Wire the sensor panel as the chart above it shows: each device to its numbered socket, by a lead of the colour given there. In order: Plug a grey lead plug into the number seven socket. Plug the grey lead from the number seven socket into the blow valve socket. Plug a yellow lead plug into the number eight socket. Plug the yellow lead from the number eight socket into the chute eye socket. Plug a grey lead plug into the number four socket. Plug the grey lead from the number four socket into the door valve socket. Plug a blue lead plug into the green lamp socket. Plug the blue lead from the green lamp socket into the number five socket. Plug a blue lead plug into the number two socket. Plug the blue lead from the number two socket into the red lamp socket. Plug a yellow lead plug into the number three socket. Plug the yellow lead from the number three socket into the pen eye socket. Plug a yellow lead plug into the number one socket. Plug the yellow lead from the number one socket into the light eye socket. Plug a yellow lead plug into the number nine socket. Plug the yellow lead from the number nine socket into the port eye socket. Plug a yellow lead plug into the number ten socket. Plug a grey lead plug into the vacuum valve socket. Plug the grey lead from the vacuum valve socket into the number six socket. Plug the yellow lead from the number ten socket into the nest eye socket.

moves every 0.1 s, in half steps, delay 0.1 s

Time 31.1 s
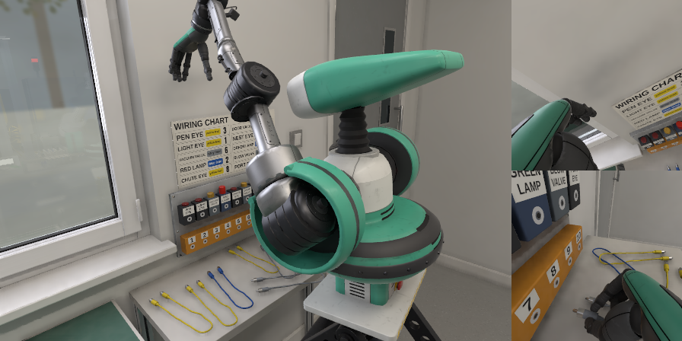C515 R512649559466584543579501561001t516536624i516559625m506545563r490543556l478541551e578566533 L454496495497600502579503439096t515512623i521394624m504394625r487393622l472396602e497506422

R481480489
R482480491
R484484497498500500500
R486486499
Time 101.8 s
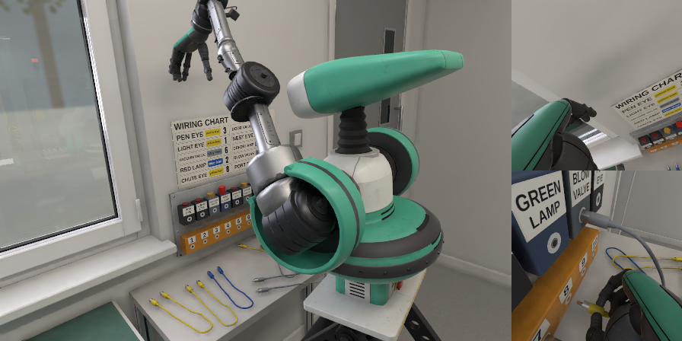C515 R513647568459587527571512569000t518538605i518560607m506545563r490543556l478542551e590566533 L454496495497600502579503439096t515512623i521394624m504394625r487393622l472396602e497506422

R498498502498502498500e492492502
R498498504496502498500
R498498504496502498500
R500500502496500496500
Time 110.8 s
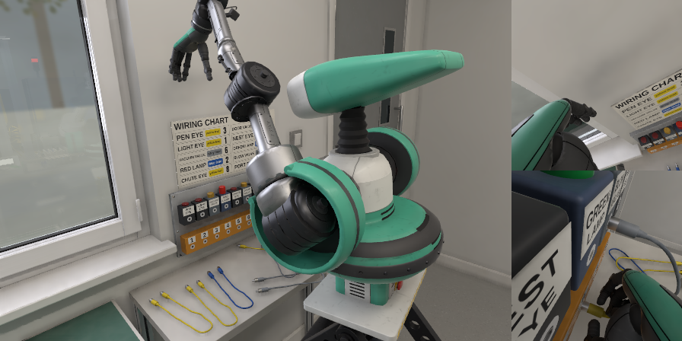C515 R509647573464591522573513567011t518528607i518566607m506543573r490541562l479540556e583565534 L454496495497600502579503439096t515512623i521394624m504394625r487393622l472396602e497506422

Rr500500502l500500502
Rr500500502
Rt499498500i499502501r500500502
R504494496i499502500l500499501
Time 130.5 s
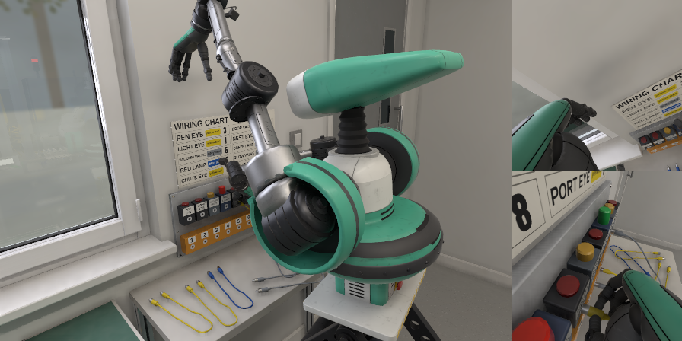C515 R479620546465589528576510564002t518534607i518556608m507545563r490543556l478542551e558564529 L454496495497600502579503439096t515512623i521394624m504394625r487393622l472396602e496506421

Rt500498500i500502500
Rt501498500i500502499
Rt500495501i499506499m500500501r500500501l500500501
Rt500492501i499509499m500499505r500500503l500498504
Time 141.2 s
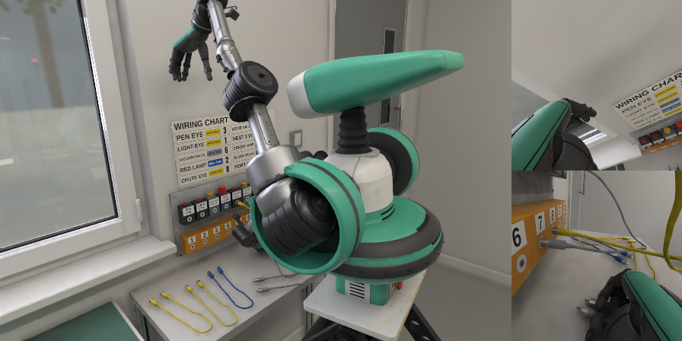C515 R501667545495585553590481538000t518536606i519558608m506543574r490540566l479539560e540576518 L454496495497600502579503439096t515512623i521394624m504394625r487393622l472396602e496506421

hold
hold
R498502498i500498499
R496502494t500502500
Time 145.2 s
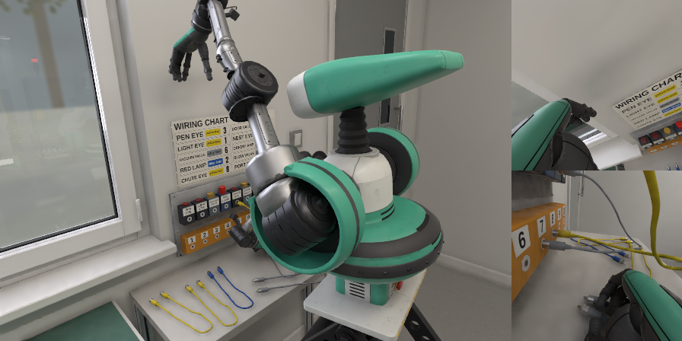C515 R500665543496584554591481537006t517531606i518562608m506543574r490540566l479539560e539576517 L454496495497600502579503439096t515512623i521394624m504394625r487393622l472396602e496506421

hold
hold
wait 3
R502500498500500502500
R502502498
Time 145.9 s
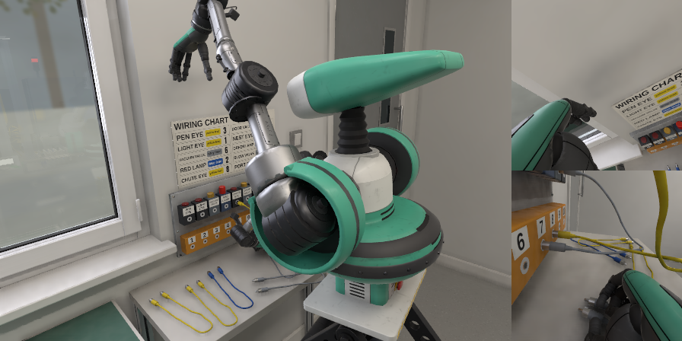C515 R500665543496584554591481537006t517531606i518562608m506543574r490540566l479539560e539576517 L454496495497600502579503439096t515512623i521394624m504394625r487393622l472396602e496506421

R502502498
R500502496500502500500
R500502496
R500504498
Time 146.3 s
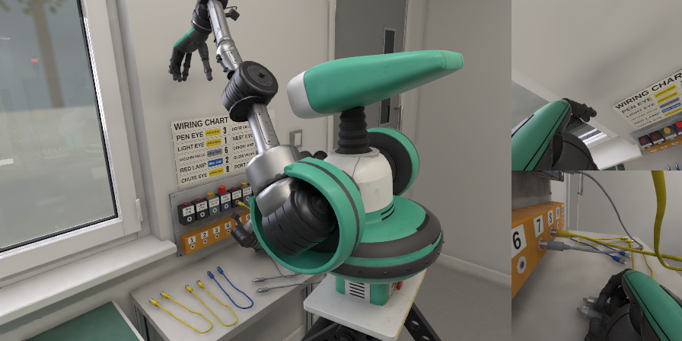C515 R500666543495584554591481537006t517531606i518562608m506543574r490540566l479539560e540576517 L454496495497600502579503439096t515512623i521394624m504394625r487393622l472396602e496506421

hold
R500504500
R500504500
R500504500
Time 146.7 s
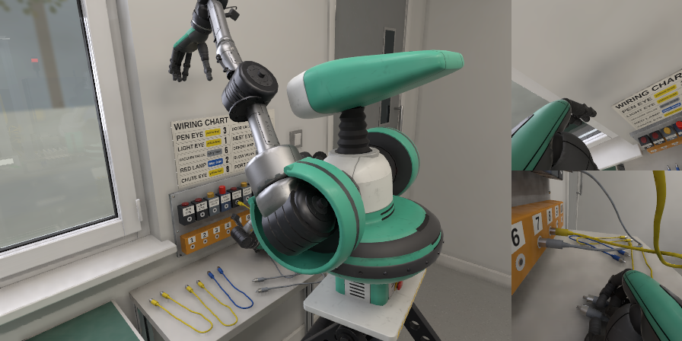C515 R500666543496584554591481536006t517531606i518562608m506543574r490540566l479539560e539576517 L454496495497600502579503439096t515512623i521394624m504394625r487393622l472396602e496506421

R500504498
R500504498
R500504500
hold
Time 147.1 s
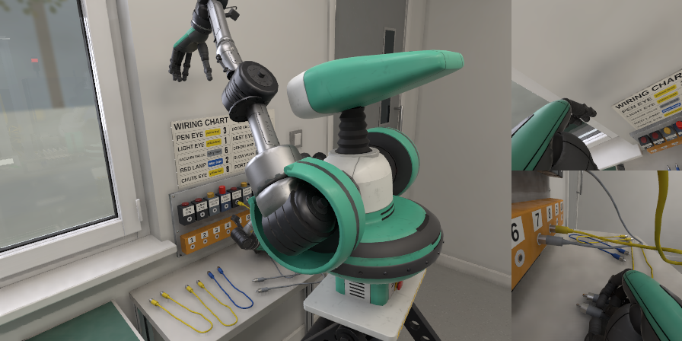C515 R500667543496584554591481536006t517531606i518562608m506543574r490540566l479539560e539577516 L454496495497600502579503439096t515512623i521394624m504394625r487393622l472396602e496506421

R500502500
hold
R500500500
hold
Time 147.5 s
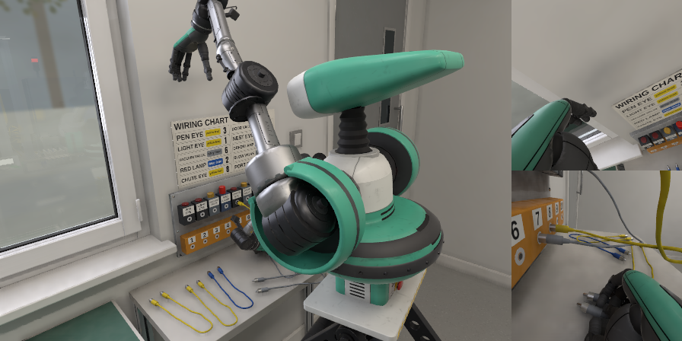C515 R500668543496584554591481536006t517531606i518562608m506543574r490540566l479539560e539577516 L454496495497600502579503439096t515512623i521394624m504394625r487393622l472396602e496506421

hold
hold
Ri500501500
hold
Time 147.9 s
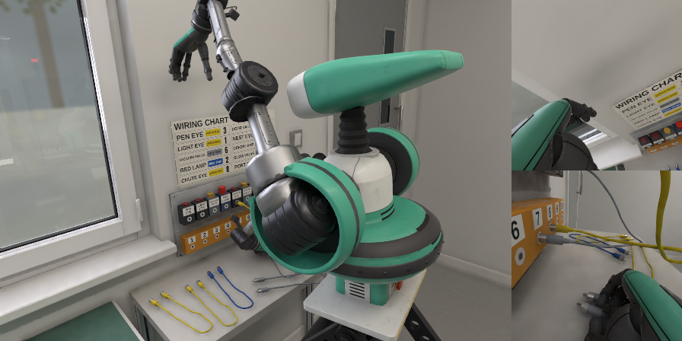C515 R500668543496584554591481536006t517531606i518562608m506543574r490540566l479539560e539577516 L454496495497600502579503439096t515512623i521394624m504394625r487393622l472396602e496506421

hold
hold
hold
hold
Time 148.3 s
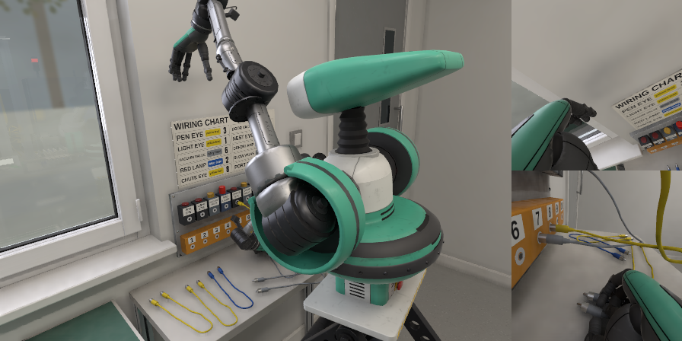C515 R500668543496584554591481536007t517531606i518563608m506543574r490540566l479539560e539577516 L454496495497600502579503439096t515512623i521394624m504394625r487393622l472396602e496506421

R498498500
R496500500
R494500500
R492500498i500499500
R490500497500500502500
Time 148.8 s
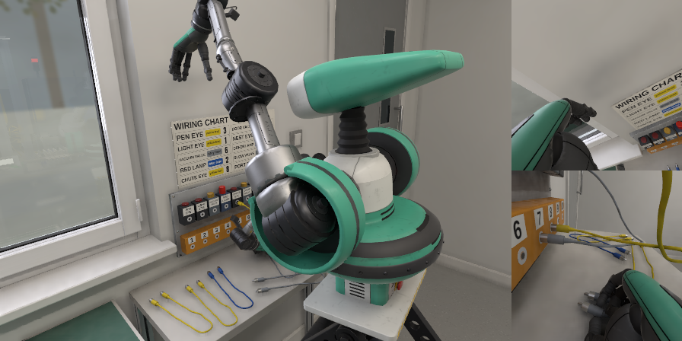C515 R499668543496584554591481536007t517531606i518563608m506543574r490540566l479539560e538578516 L454496495497600502579503439096t515512623i521394624m504394625r487393622l472396602e496506421

R488502497498502504500
R488502497498502506500
R490500495498500508500
R492500498498498508500
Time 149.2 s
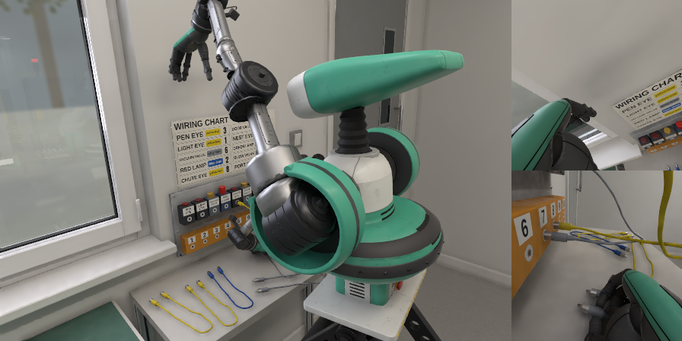C515 R497668542494584553592484535006t517531606i518563608m506543574r490540566l479539560e537578515 L454496495497600502579503439096t515512623i521394624m504394625r487393622l472396602e496506421

R492502498495500510500
R492502498495500510500
R494500496495500510500
R494500498495500510500
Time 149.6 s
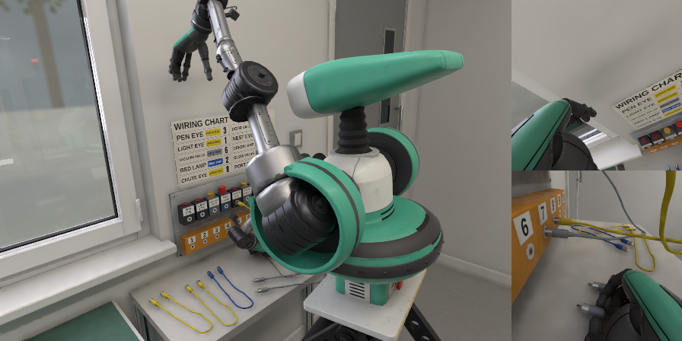C515 R495669541488585551593491536006t517531606i518563608m506543574r490540566l479539560e539577516 L454496495497600502579503439096t515512623i521394624m504394625r487393622l472396602e496506421

R494502498497500510500
R494502498498500508500
R496500498498500506500
R498500500498500506500
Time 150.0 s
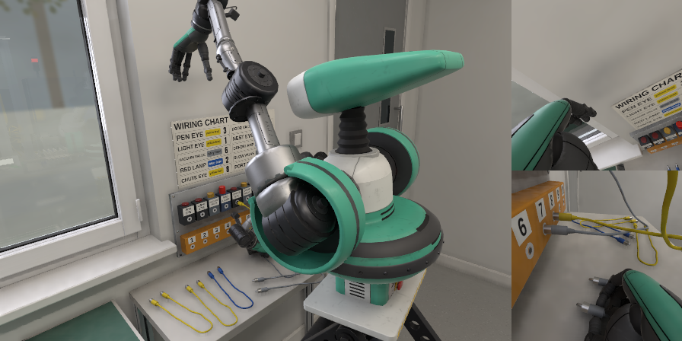C515 R493669541483585549593498536006t517532606i518563608m506543574r490540566l479539560e540576518 L454496495497600502579503439096t515512623i521394624m504394625r487393622l472396602e496506421

R498500500
hold
hold
hold
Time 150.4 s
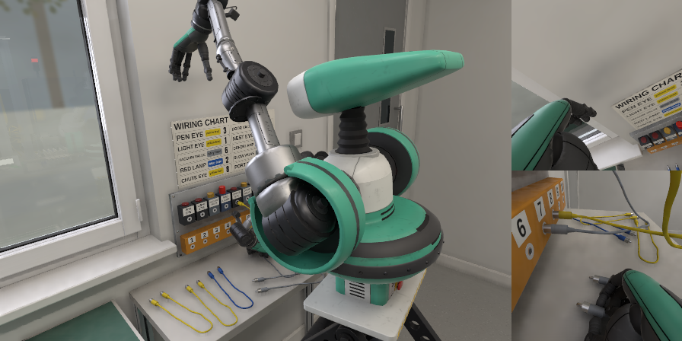C515 R493669541480585548593501536006t517532606i518563608m506543574r490540566l479539560e541576518 L454496495497600502579503439096t515512623i521394624m504394625r487393622l472396602e496506421

hold
hold
Rm499501501
hold
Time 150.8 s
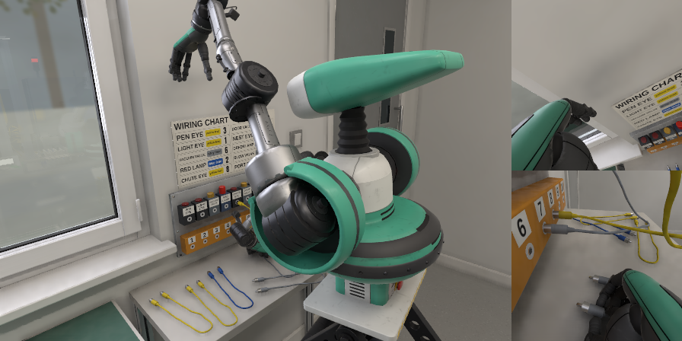C515 R493669541480585548593501536006t517532606i518563608m506543574r490540566l479539560e541576518 L454496495497600502579503439096t515512623i521394624m504394625r487393622l472396602e496506421

hold
hold
Rm501500500
R500502500
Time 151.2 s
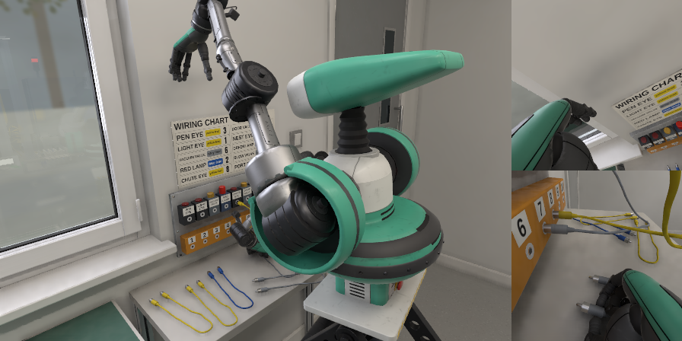C515 R493669541480585548593501536007t517532606i518563608m506544575r490540566l479539560e541576518 L454496495497600502579503439096t515512623i521394624m504394625r487393622l472396602e496506421

hold
R502502500
R500500500
hold
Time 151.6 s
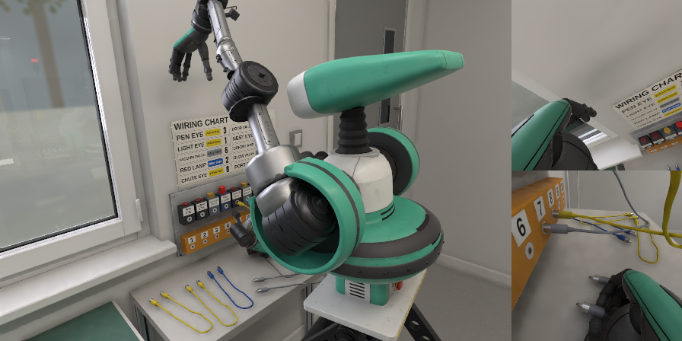C515 R493669541480585548593501536007t517531606i518562607m507544574r490540566l479539560e541576518 L454496495497600502579503439096t515512623i521394624m504394625r487393622l472396602e496506421

Rm499500500
hold
Ri499501500
hold
Rt500501501i500500501
Rt500505500i500496500
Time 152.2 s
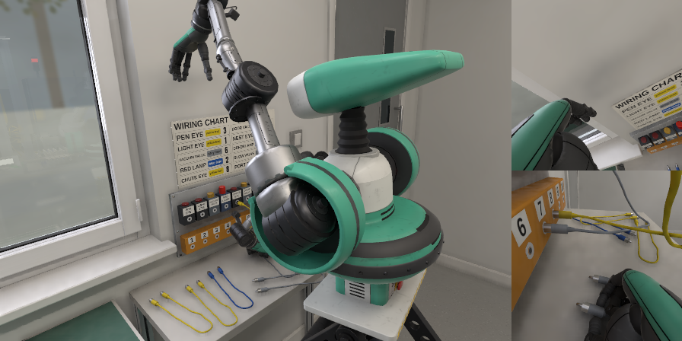C515 R493669541480585548593501536007t517531606i518563607m506544574r490540566l479539560e541576518 L454496495497600502579503439096t515512623i521394624m504394625r487393622l472396602e496506421

hold
Ri501495500
Rt500498499i500499499
Rt501501498i501497498m500500499r500500498l500500499
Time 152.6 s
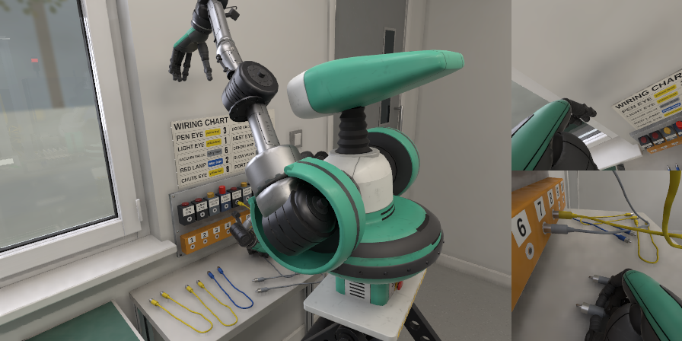C515 R493669541480585548593501536002t517535607i518560608m506544574r490540566l479539560e541576518 L454496495497600502579503439096t515512623i521394624m504394625r487393622l472396602e496506421

R500500500t501504497i501494497m500500497r500500497l500500497
Rr500500497
Rt500503499i500497499m500500497r500500497l501500497
Rt500502500m500500497r500500497l501500497
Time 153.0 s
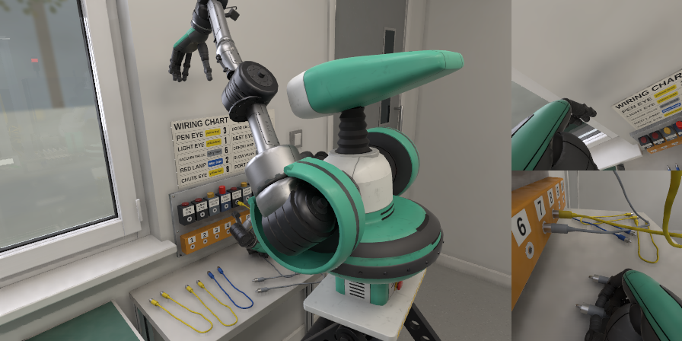C515 R493669541480586548593501536002t518534605i519559607m506544571r490540563l479539557e541576518 L454496495497600502579503439096t515512623i521394624m504394625r487393622l472396602e496506421

Rm500500497r500500497
Rm500500497r500501498l500501498
hold
hold
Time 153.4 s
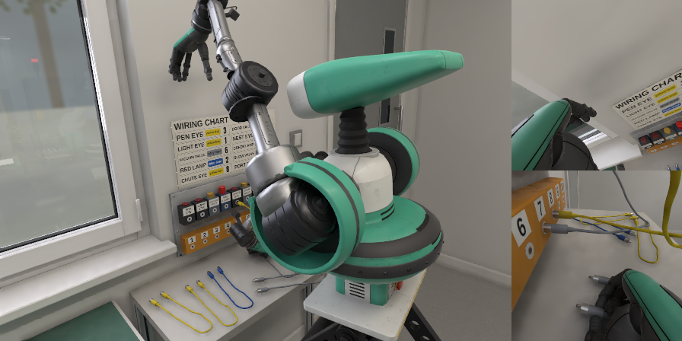C515 R493669541480585548593501536002t518534606i518559607m506544567r490541560l479540554e541576518 L454496495497600502579503439096t515512623i521394624m504394625r487393622l472396602e496506421

R500496500t500505498i501495498r499501499l500501500
R500490500t500508497i501493497m500501498r500501498l500501499
R500484498500498500500l500501498
R500482498498496500500t501508497i501493497m500500497r500501498
R496482496496492500500m500501498r500501498l500501498
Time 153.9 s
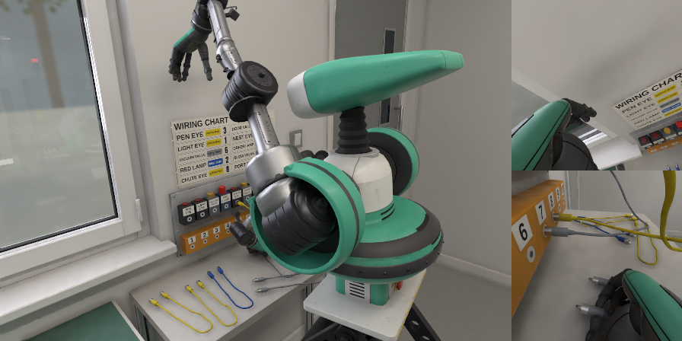C515 R493667540480586548593501537002t517535606i518559607m506544565r490541559l479541553e541575519 L454496495497600502579503439096t515512623i521394624m504394625r487393622l472396602e496506421

R490484491496488500500
R479486483494482500500r499501498
R467488474492478500500
R462488468492478502500
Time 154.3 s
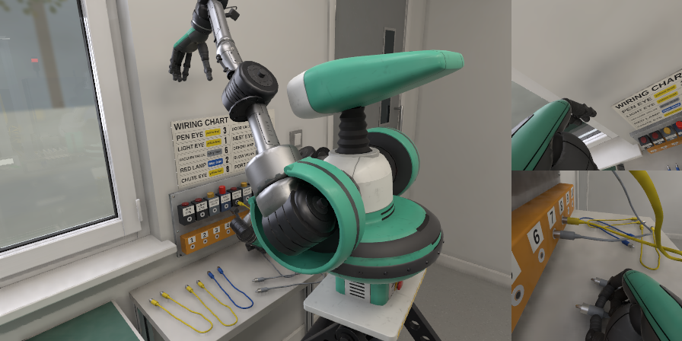C515 R490664538476587543589502545002t517535606i518559608m506545563r490542557l478542551e542572520 L454496495497600502579503439096t515512623i521394624m504394625r487393622l472396602e496506421

R462486470492478502500
R467484474492480502500
R473480480492484502500
R479470487494490504500
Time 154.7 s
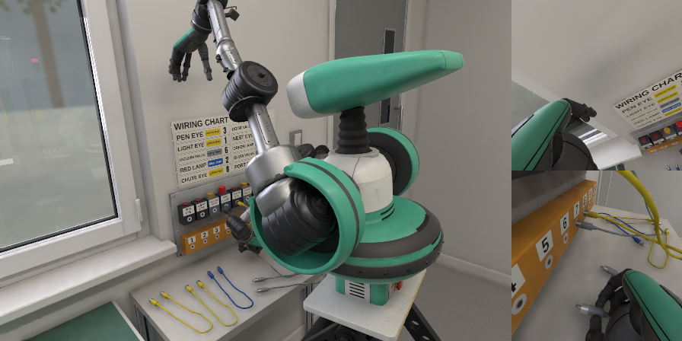C515 R482661532469589533581506558002t517535606i518559608m506545563r489543556l478542551e541569520 L454496495497600502579503439096t515512623i521394624m504394625r487393622l472396602e496506421

R480458491
R482452493498498504500
R482450495498498506500
R486458499498500506500
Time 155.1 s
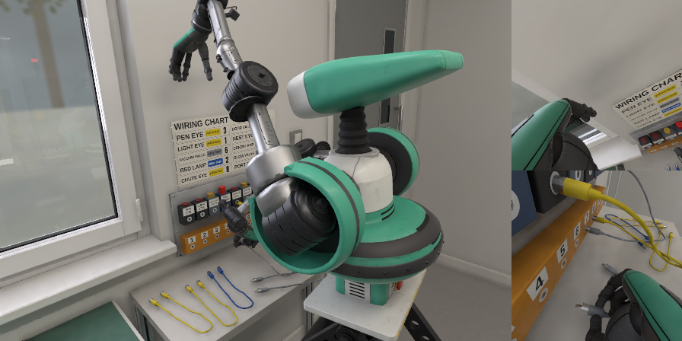C515 R478653529466589529578510562002t517535606i518559608m506545563r489543556l478542551e541565521 L454496495497600502579503439096t515512623i521394624m504394625r487393622l472396602e496506421

R488470503498500504500
R488484507
R487496511
R489502511500500502500
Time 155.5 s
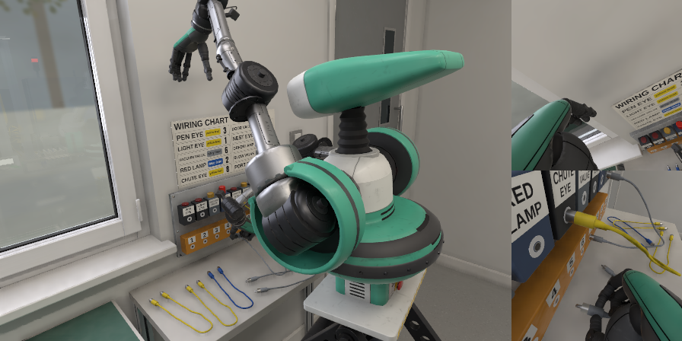C515 R475647530463589527577513562002t517535606i518559608m506545563r489543556l478542551e542561522 L454496495497600502579503439096t515512623i521394624m504394625r487393622l472396602e496506421

R491504512
R496504508
hold
R500500500
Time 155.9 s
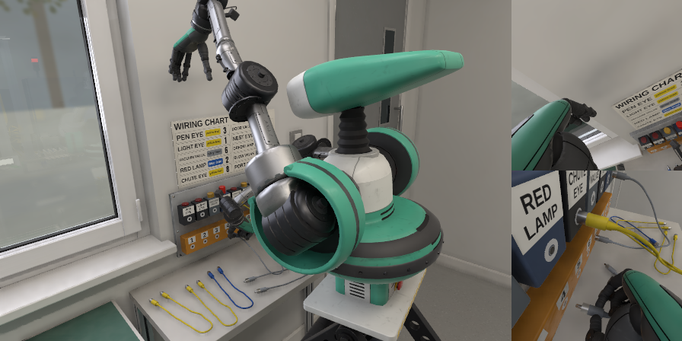C515 R473647532462589527577514562002t517535606i518559608m506545563r489543556l478542551e541562521 L454496495497600502579503439096t515512623i521394624m504394625r487393622l472396602e496506421

hold
hold
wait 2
R498498500
R496498502498500498500
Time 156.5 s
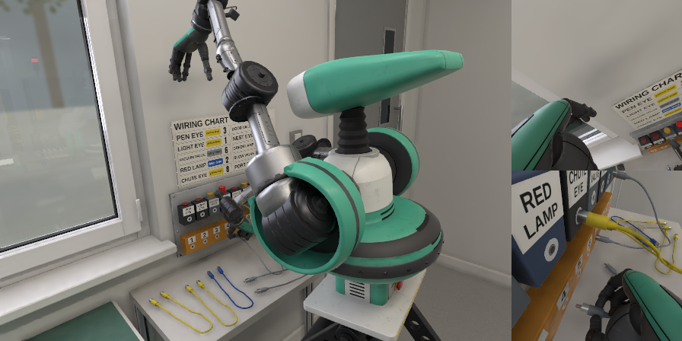C515 R473648532462588527577514562002t517535606i518559608m506545563r489543556l478542551e541562521 L454496495497600502579503439096t515512623i521394624m504394625r487393622l472396602e496506421

R496500502
R496500502
R496498504
R496498504
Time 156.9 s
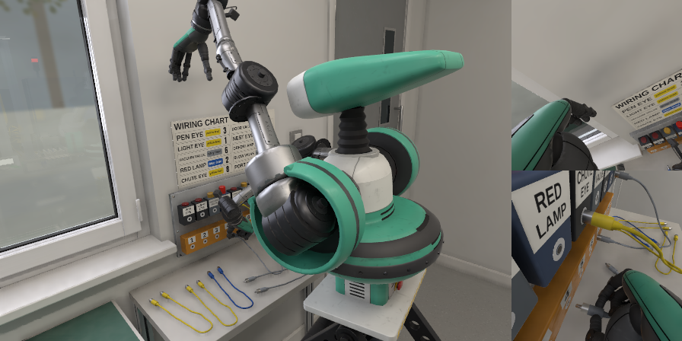C515 R472648533463589526577514562002t517535606i518559608m506545563r489543556l478542551e541562521 L454496495497600502579503439096t515512623i521394624m504394625r487393622l472396602e496506421

R496500504
R496500502
R496498502
R496498504498502500500
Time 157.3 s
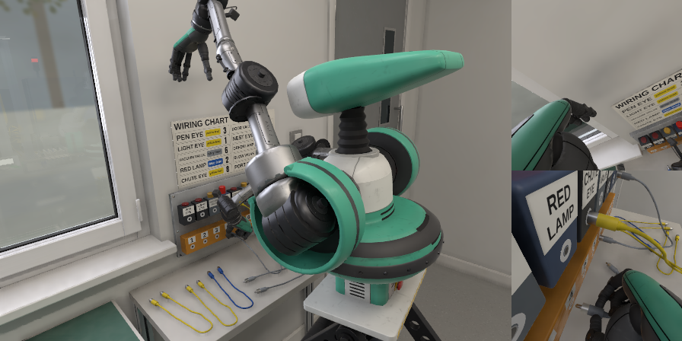C515 R471647533463589526577514562002t517535606i518559608m506545563r489543556l478542551e540563520 L454496495497600502579503439096t515512623i521394624m504394625r487393622l472396602e496506421

hold
R498500504
R496500504
R496500504
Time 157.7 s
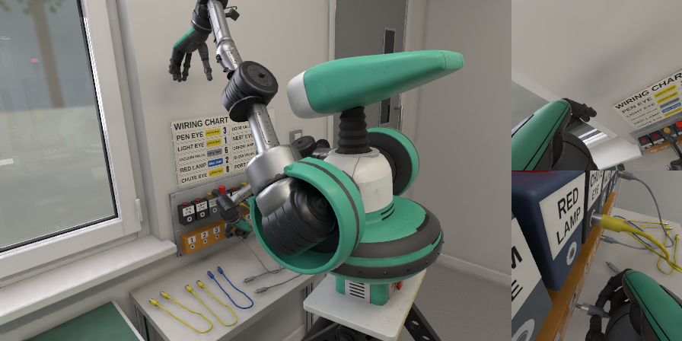C515 R470647534463589526578514561002t517535606i518559608m506545563r489543556l478542551e540563520 L454496495497600502579503439096t515512623i521394624m504394625r487393622l472396602e496506421

R496498504
hold
R496500502
R496500504t502508496i502491495m500500499
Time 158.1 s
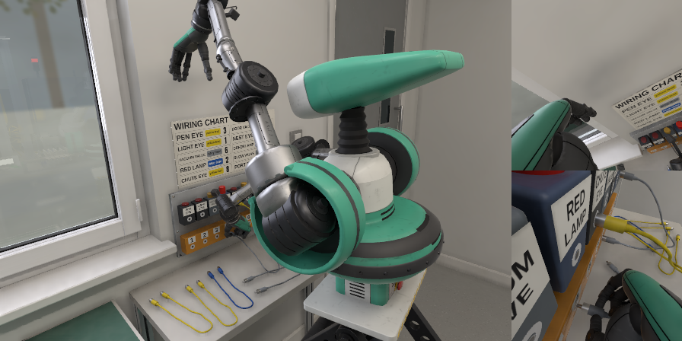C515 R469647535463589526578514561002t517535606i518559608m506545563r489543556l478542551e540563520 L454496495497600502579503439096t515512623i521394624m504394625r487393622l472396602e496506421

R500500500t502510495i502489494
Rt502511494
Ri502489494
hold
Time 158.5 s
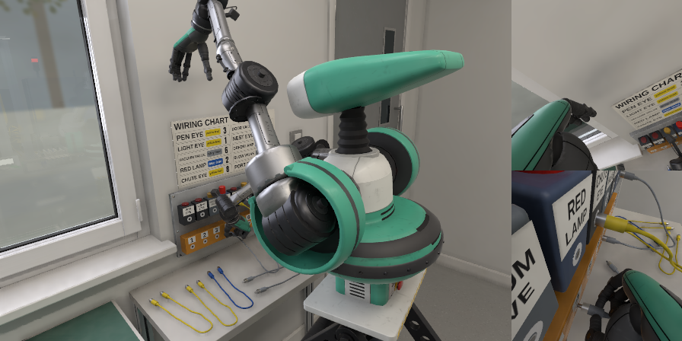C515 R469648535463589526578514561001t518535606i518558607m506545562r489543556l478542551e539563520 L454496495497600502579503439096t515512623i521394624m504394625r487393622l472396602e496506421

hold
hold
Rt502509496i502490495
Rt501507497i501493496
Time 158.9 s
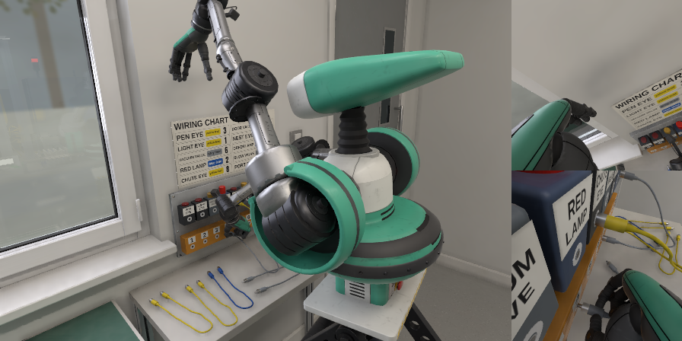C515 R469648535463589526578514561001t518535606i518558607m506545562r489543556l478542551e539563520 L454496495497600502579503439096t515512623i521394624m504394625r487393622l472396602e496506421

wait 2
Rt502509496i502491495
Ri502490495
R498498502t502510495
hold
R496498504t501511495i502489494
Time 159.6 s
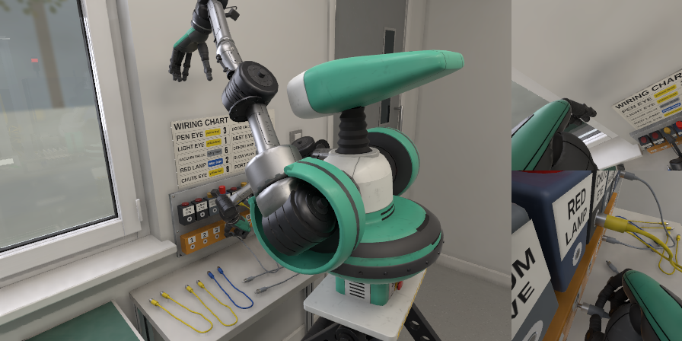C515 R469648535463589526578514561002t518535606i518558607m506545562r489543556l478542551e539563520 L454496495497600502579503439096t515512623i521394624m504394625r487393622l472396602e496506421

Rt502513493i503487492
R496500504t502515492i503485491
R496500506t503517490i504483489
R496498506t503519489i504482488
